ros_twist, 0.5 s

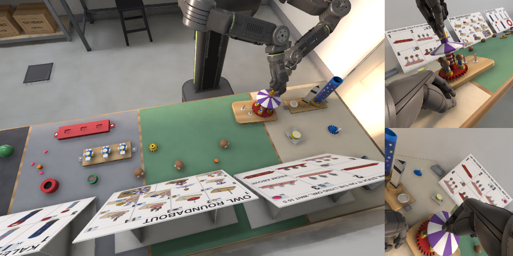R 544 53 142, 1 -2 -100, 99 16 1, 0, tips 6 40 103, 15 35 103, 5 37 62, -8 34 55, -18 33 50. L 486 98 14, 3 -46 -89, -96 24 -16, 2, tips 12 -32 104, 20 -47 106, 5 -47 105, -8 -34 55, -18 -33 50. Base. Camera 977 -424 726, -48 14 -87, 24 97 3

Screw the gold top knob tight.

right_twist: {linear: {x: 0.001, y: 0.000, z: -0.001}, angular: {x: 0.00, y: -0.01, z: -0.15}}
right_gripper: {position: 0.000}
right_thumb: {thumb_x: 0.000, thumb_y: 0.000, thumb_z: 0.000}
right_index: {index_x: 0.000, index_y: 0.000, index_z: 0.000}
right_middle: {middle_x: 0.000, middle_y: 0.000, middle_z: 0.000}
right_ring: {ring_x: 0.000, ring_y: 0.000, ring_z: 0.000}
right_little: {little_x: 0.000, little_y: 0.000, little_z: 0.000}
left_twist: {linear: {x: 0.000, y: 0.000, z: 0.000}, angular: {x: 0.00, y: 0.00, z: 0.00}}
left_gripper: {position: 0.003}
left_thumb: {thumb_x: 0.000, thumb_y: 0.000, thumb_z: 0.000}
left_index: {index_x: 0.000, index_y: 0.000, index_z: 0.000}
left_middle: {middle_x: 0.000, middle_y: 0.000, middle_z: 0.000}
left_ring: {ring_x: 0.000, ring_y: 0.000, ring_z: 0.000}
left_little: {little_x: 0.000, little_y: 0.000, little_z: 0.000}
cmd_vel: {linear: {x: 0.000, y: 0.000}, angular: {z: 0.000}}
